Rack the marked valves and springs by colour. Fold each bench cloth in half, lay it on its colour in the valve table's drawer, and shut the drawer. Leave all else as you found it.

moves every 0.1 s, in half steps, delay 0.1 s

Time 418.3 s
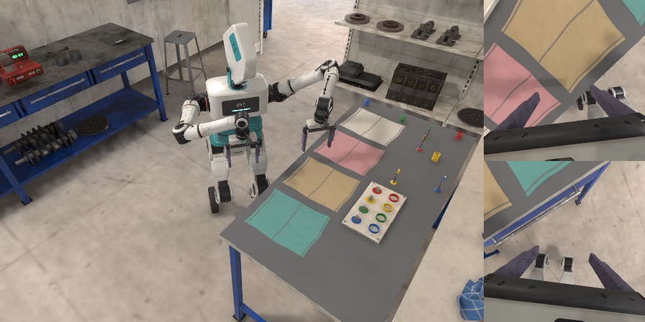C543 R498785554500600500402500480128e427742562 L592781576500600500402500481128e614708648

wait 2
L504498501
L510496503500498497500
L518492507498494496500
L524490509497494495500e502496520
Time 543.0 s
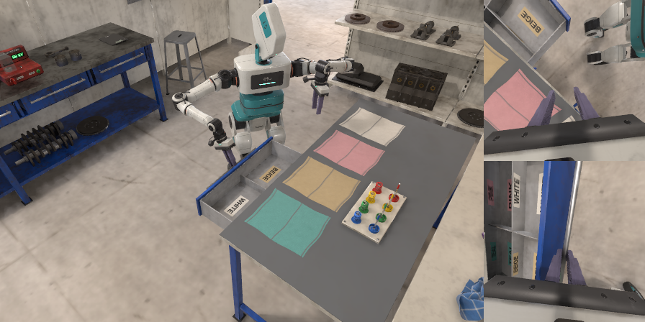C543 R484824589535589470432546557013e407759663 L602768642500600500476500597048e649726694

R471506525508500506500
R471506525506500508500
R472506524506500508500
R472506524506500508500
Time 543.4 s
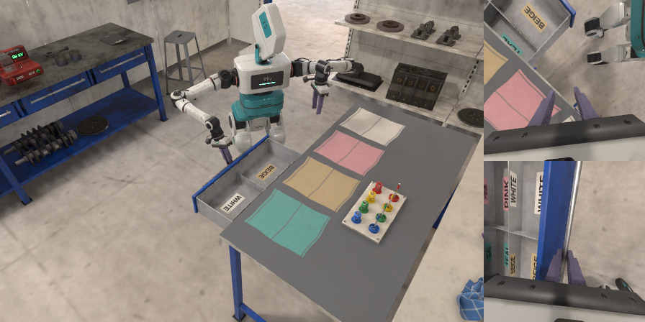C543 R479824594532591473431542558014e405758666 L602768642500600500476500597048e649726694

R471506525506500508500
R468506526509500508500
R470506524508500506500
R472506521
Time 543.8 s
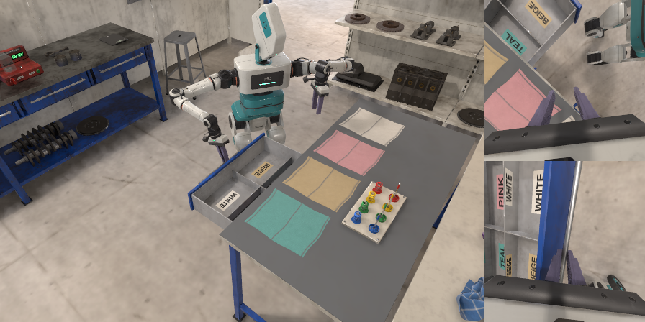C543 R473824599528593476429537560014e403756670 L602768642500600500476500597048e649726694

R472508521
R472508521
R471506520
R473506519
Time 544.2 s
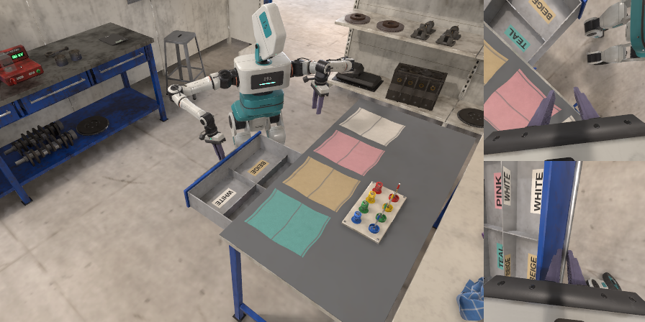C543 R467824604528593477428536560014e399752677 L602768642500600500476500597048e649726694

R476506519
R480506517
R484506513
R491506508
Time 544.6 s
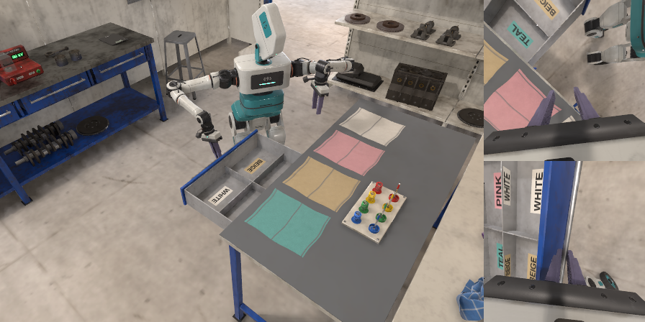C543 R463824608527593477428536560014e398750682 L602768642500600500476500597048e649726694

hold
hold
R495506503
R491506508
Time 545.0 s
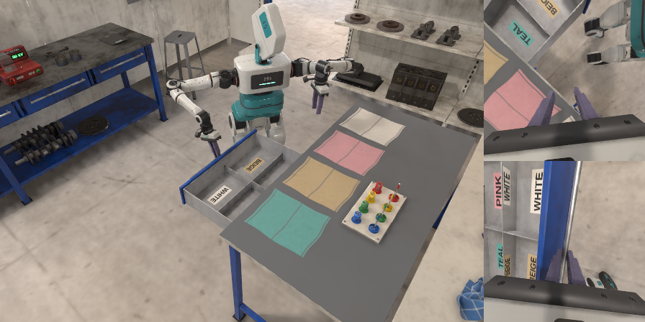C543 R462824608527593477428536560014e397750682 L602768642500600500476500597048e649726694

R485506511
R485506511
R487506510
R490506509
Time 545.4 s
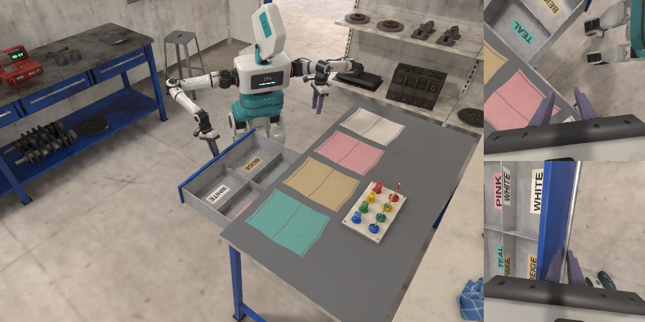C543 R459824610527593477428536560014e397748685 L602768642500600500476500597048e649726694

R492506506
hold
hold
R495506503
R491506508
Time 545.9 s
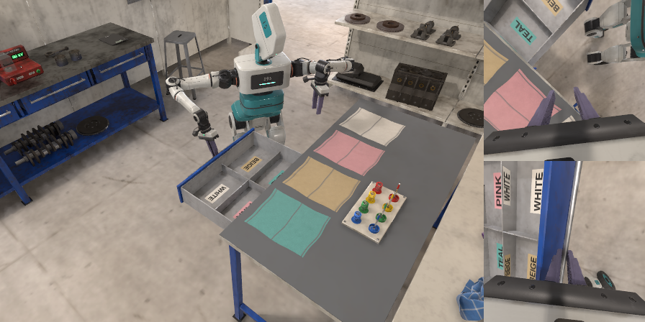C543 R458824611527593477428536560014e396747686 L602768642500600500476500597048e649726694

R488506511
R488506511
R490506509
R491506508
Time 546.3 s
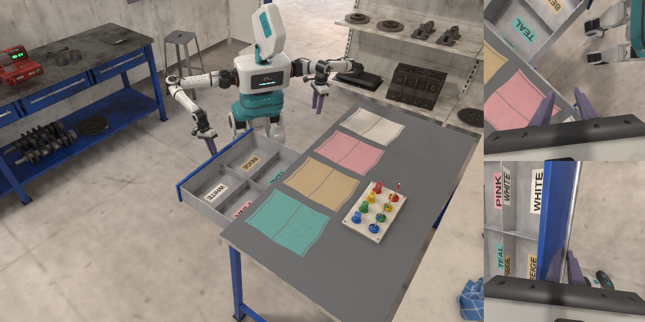C543 R456824613527593477428536560014e396746689 L602768642500600500476500597048e649726694

R491506508503500503500
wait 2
R495506503
R498506499
hold
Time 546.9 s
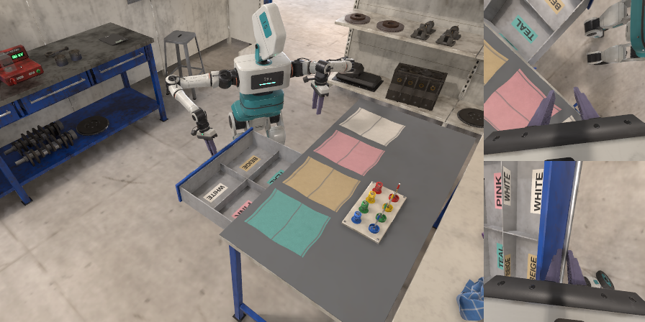C543 R456824613527593477428536560014e396746688 L602768642500600500476500597048e649726694

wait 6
R497506500502500501506
hold
hold
hold
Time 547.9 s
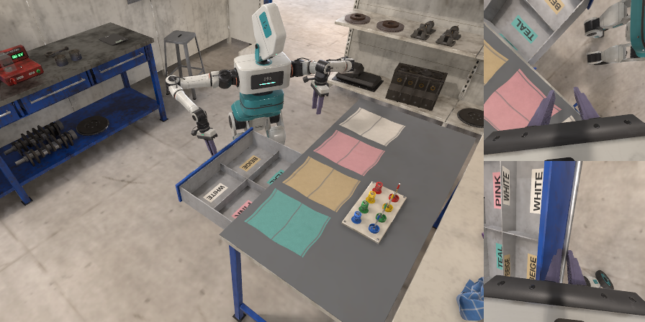C543 R456824613527594478428535560014e396746688 L602768642500600500476500597048e649726694

R497506500502500501514
hold
R501500498499500502487
hold
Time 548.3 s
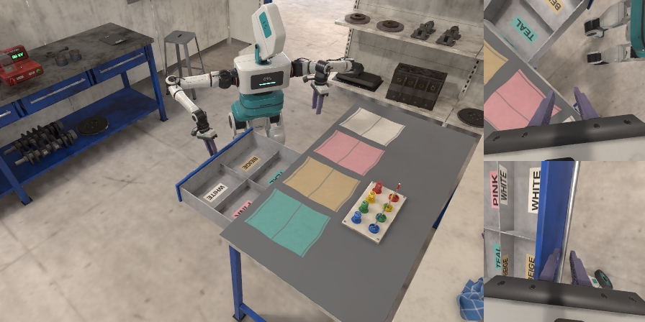C543 R456825613526594478428534561028e396746688 L602768642501600500476500597048e649726694

R500498497500500500500
hold
R497502500
hold
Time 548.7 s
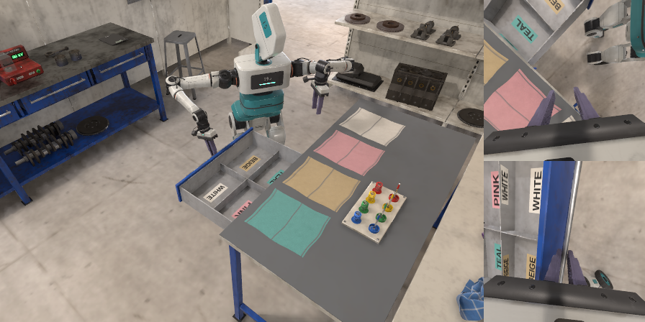C543 R456825613526594478428534560015e396747688 L602768642501600500476500597048e649726694

hold
hold
R496502502500500500504
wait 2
R497500500
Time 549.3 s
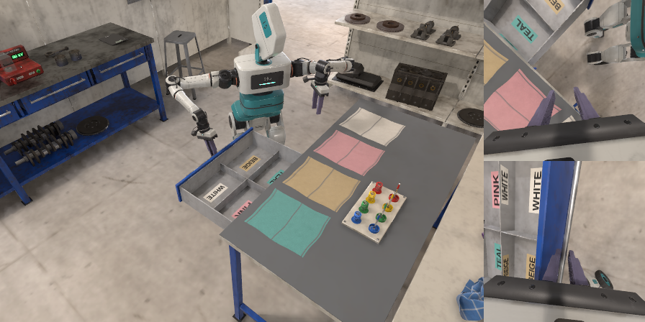C543 R456825613527594478428534560019e396746688 L602768642501600500476500597048e649726694

hold
hold
R500500500500500500507
hold
hold
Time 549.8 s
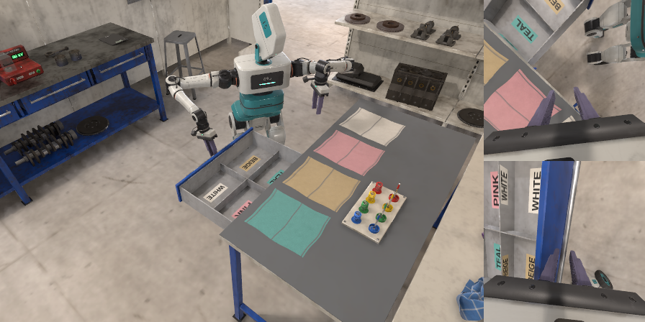C543 R456825613526594478428534560026e396746688 L602768642501600500476500597048e649726694

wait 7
R497488503
R494476508
R490464509
R488456508
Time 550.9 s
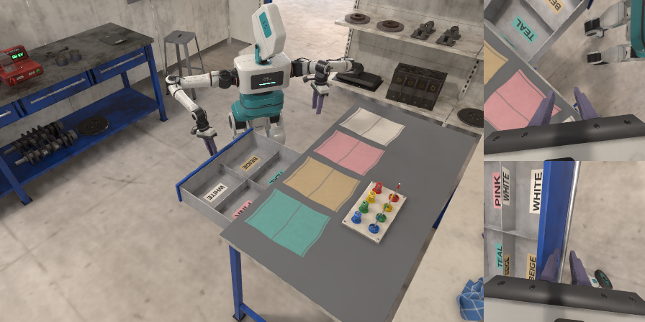C543 R455822614526594478428534560026e395745691 L602768642501600500476500597048e649726694

R490450509502500501500
R498446509
R522450505505504504500
R550458500509506508507
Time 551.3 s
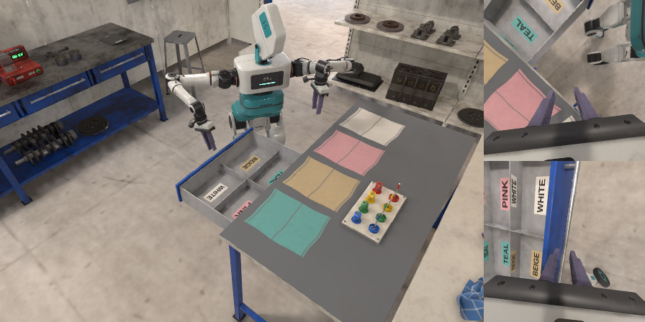C543 R454810616525594479428533561026e395744692 L602768642501600500476500597048e649726694

R572470495509506510500
R583480494509508510500
R586484494512508510500e549532385
R586486494512508510507e562526388
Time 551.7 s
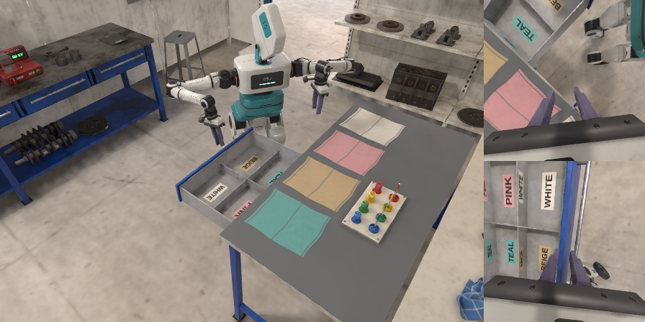C543 R470804615517597485430523567033e403752669 L602768642501600500476500597048e649726694

R587484492509508510500e574520392
R590484492509508510500
R590480492509506510500
R586480494511506509507e594488422
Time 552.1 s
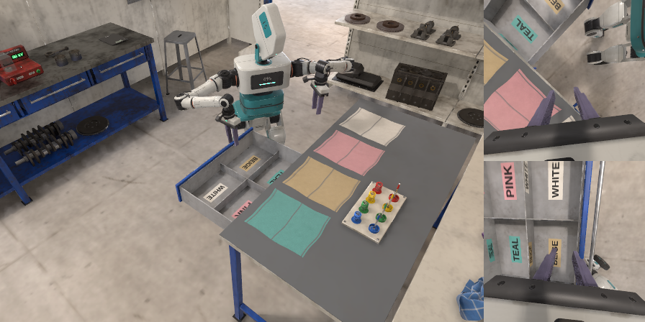C543 R490800614508599492432511573040e422756646 L602768642501600500476500597048e649726694

R578482494511506509500e581468440
R569486495506506508500e570456454
R551488495503504505500e550456474
R533490498503502503500e530466486
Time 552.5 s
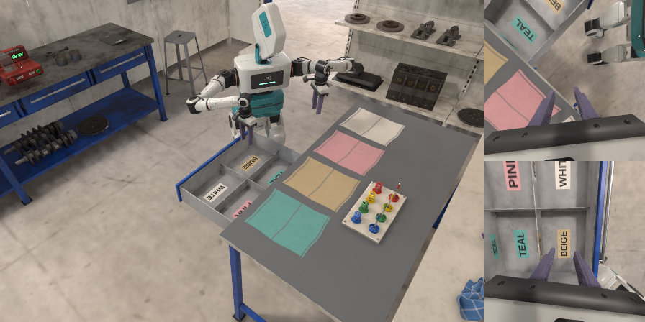C543 R504797612501600499435502576047e435750637 L602768642501600500476500597048e649726694

R516494500503502500500e512484495
hold
hold
hold
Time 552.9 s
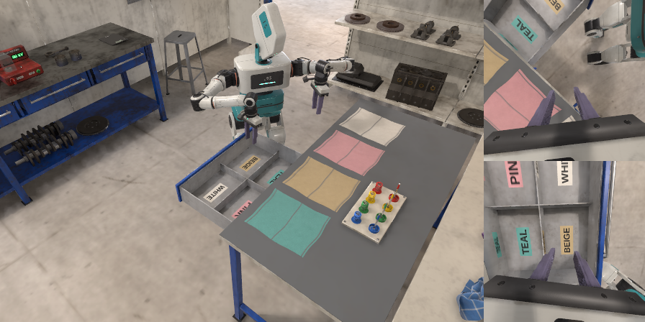C543 R509795612500600501436500577047e439745635 L602768642501600500476500597048e649726694

hold
R500492500e500490500 L500490500e500492500
R500476500e500476500 L500476500e500478500
R500460500e500462500 L500462500e500464500
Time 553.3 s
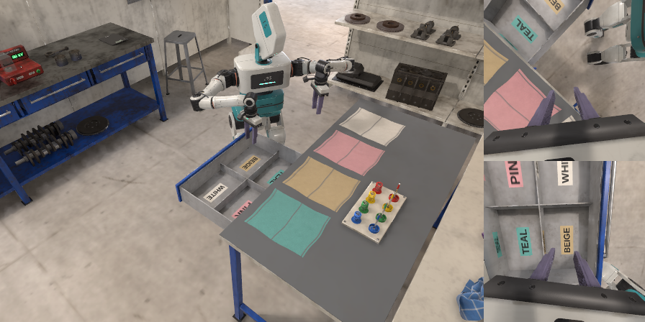C543 R509794612500600500436500577047e439743635 L602766642500600500476500597048e649724694

R500452500e500454500 L500452500e498454499
R500448500e503452500 L500446500e498452499
R500450500e503452500 L500448500e498452499
R500456500e500456500 L500456500e500456500
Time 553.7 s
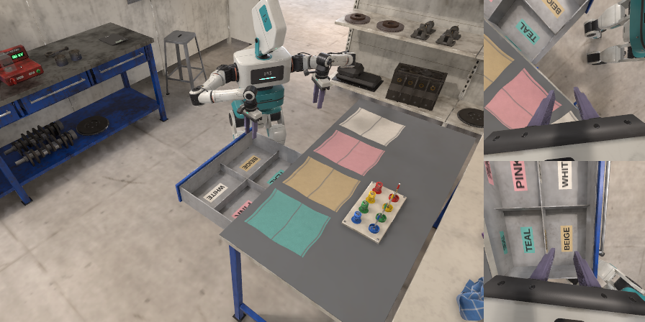C543 R509784612500600500436500577047e439735635 L602756642501600500476500597048e649716694

R500458500e500458500 L500460500e500458500
R500458500e500458500 L500460500e500458500
R500464500e500460500 L500464500e502460501
R500478500e499470502 L500478500e503470503
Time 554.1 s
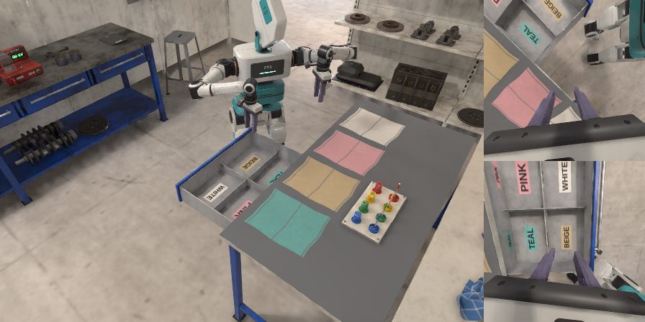C543 R509773612500600500436500577047e439723635 L602746642501600500476500597048e649704694

hold
L500500500
hold
hold
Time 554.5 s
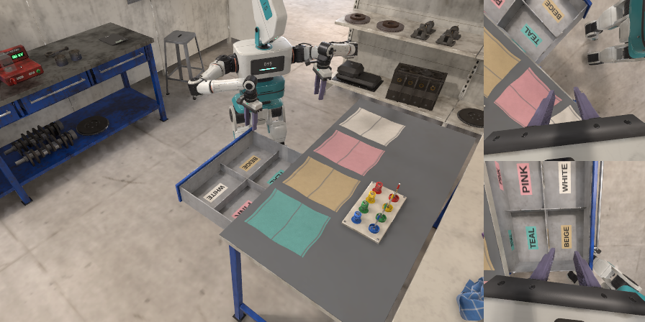C543 R509772612500600500436500577047e439721635 L602744642501600500476500597048e649703694

hold
B501500502
B502500510
B502500524
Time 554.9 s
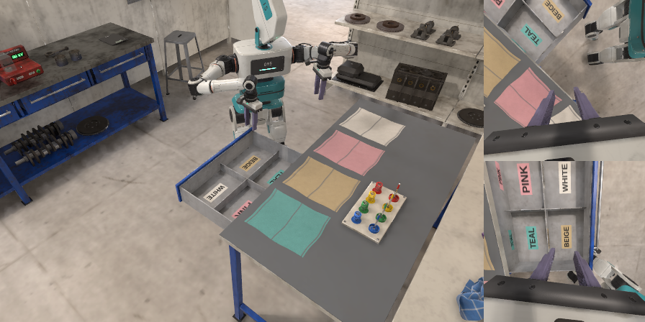C543 R509772612500600500436500577047e440721634 L602744642501600500475500597048e650703695

B503500538
L503500503 B504500549
R503500500 B506500558
B506501566
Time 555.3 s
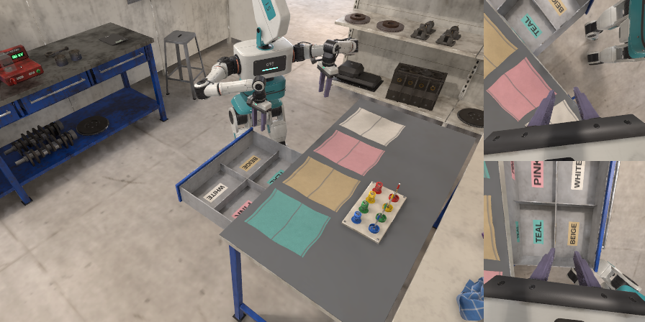C543 R522772610500600500428500570047e451721625 L612744649501600500465500594048e653703706

B506501571
R502500501 B506500573
B507500571
B507500567
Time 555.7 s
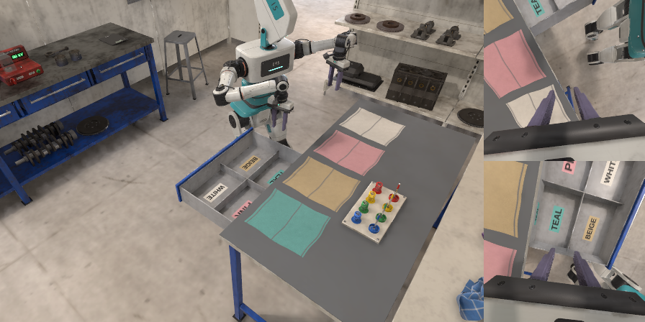C543 R550772609500600501415500553047e477721608 L629744667500600500446500584048e657703731

B506500561
B504501553
B503501542
B503500529
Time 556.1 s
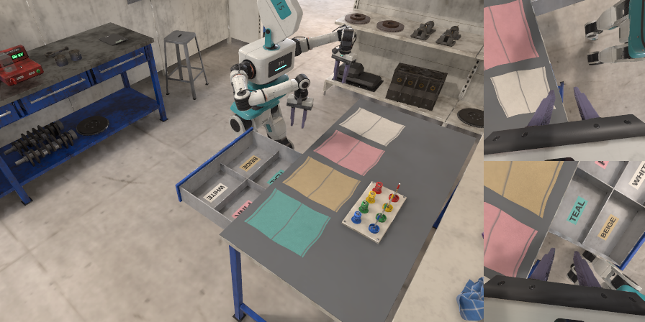C543 R576772614500600501406500534047e507721598 L641744687500600500430500571048e655703757

R498500499 B502500515
R497500497 L498500496 B503500504
B511500500
B524500499
